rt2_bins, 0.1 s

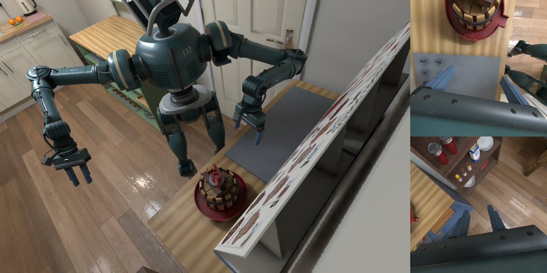R 407 -469 1059, 49 -6 -87, -13 -99 0, 40. L 424 184 1050, 6 -16 -99, -94 -35 0, 104. Base. Camera 924 -14 1701, -64 5 -76, 26 95 -16

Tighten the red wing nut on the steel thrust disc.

0 128 128 128 128 128 128 162 123 135 126 126 128 133 15 128 128 128
